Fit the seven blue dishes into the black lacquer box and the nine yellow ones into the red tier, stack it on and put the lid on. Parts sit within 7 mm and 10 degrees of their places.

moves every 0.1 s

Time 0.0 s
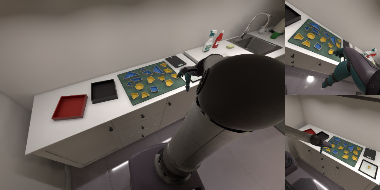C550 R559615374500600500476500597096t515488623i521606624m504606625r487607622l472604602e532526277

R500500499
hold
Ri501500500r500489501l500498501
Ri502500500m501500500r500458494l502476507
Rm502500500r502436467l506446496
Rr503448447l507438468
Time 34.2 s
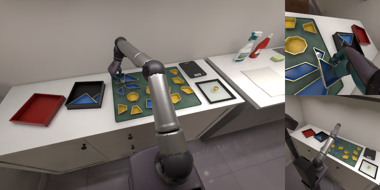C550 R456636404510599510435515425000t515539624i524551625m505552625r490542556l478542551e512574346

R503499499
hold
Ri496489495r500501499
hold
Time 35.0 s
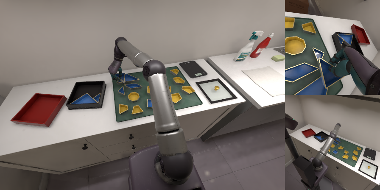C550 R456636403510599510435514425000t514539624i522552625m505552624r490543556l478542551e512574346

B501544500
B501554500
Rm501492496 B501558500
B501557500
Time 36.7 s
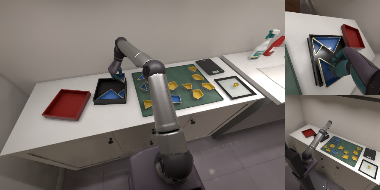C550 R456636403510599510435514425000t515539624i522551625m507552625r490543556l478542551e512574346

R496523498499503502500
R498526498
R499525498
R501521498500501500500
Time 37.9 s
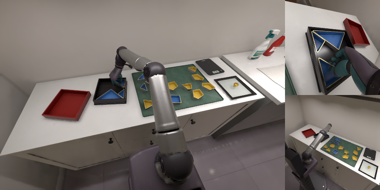C550 R454650403509599509432513427000t515539624i524551625m507552625r490543556l478542551e513578348

Rt499500500i500499500m500499500
Rt500498500i500502500m500502500
Rt500496500i500504500m500504500
Rt500494500i501508500m500509500r500499502l500499501
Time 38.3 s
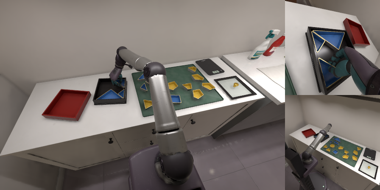C550 R454650403509599509432513427002t515536624i524554625m507554625r490543556l478542551e513578348

Rt500493500i500508500r500497503l501497503
Rt500497500m499505500r500498506l500499504
Ri499502500r500499504l500499503
R502492499r500500503l501500506
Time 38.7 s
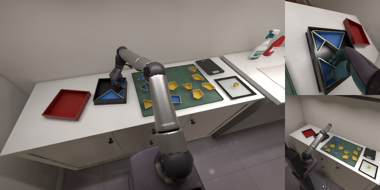C550 R454650403509599509432513427015t515531624i524561625m507562625r490540561l478540554e513578348

R502479499500501500500r500500502
R510468495500505500500r500500502
R524462489501509500500r500500502
R542467483501513500500r500500502
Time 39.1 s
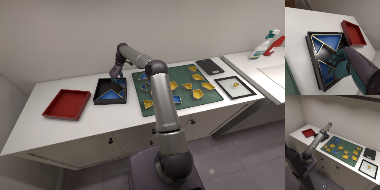C550 R457643402510599509429513430015t515532624i524561625m506562625r490540563l479540559e516572346

R559478478501516499500r500500502
R570490475500518499500r500500502
R575499475500519499500
R577503474500519499500
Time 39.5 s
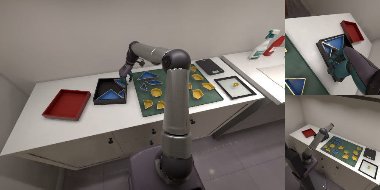C550 R476637395512599508418514444014t515532624i524561625m506562625r490540566l479540559e532556336

R578504473501519499500
R578502472501519499500
R579500472501519499500
R579500472500519499500
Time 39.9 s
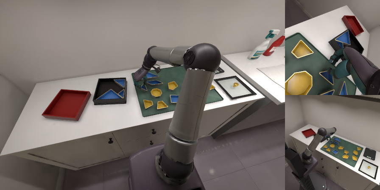C550 R501638388514599506408516463014t515532624i524561625m506562625r490540566l479540559e545545323

R579502472500519499500
R579504472500519498500
R579506472500519498500
R573507475500518498500
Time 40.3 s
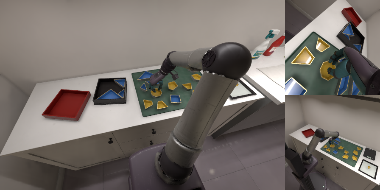C550 R526640379517599504403517483014t515532624i524561625m506562625r490540566l479540559e552539311

R565507477500516499500
R552507482500513499500
R540506485500510499500
R527505489
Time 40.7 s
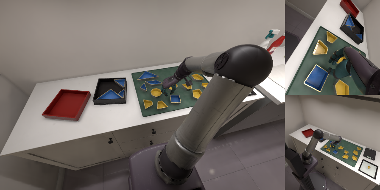C550 R545642373518598501402518499014t515532624i524561625m506562625r490540566l479540559e556537305

hold
hold
R502500498500501500500
hold
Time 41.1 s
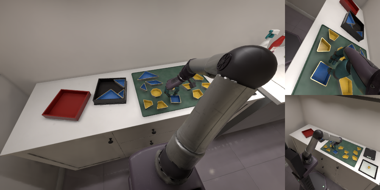C550 R548643372518598500402518501014t515532624i524561625m506562625r490540566l479540559e556537304

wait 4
R499499499
hold
hold
R497507498
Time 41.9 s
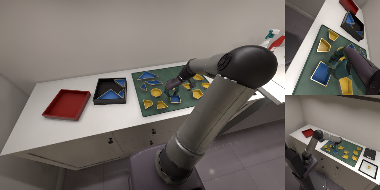C550 R548643372518598500402518502014t515532624i524561625m506562625r490540566l479540559e556537303

R496515498499500499500
R496521498
R497522499
R499520499
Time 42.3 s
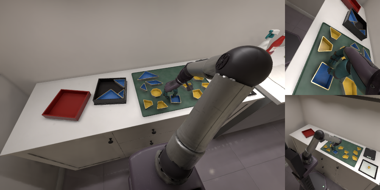C550 R547649372519598499402519502014t515532624i524561625m506562625r490540566l479540559e557538306

R499517499
R500512498
hold
hold
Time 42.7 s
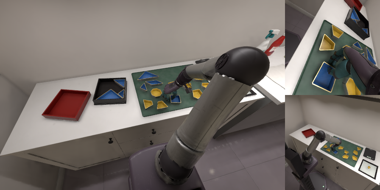C550 R547653371519598499402519501014t515532624i524561625m506562625r490540566l479540559e559540308

R500500499
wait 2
Rt500504500i500496500m500495500
hold
Ri500496500m500495500
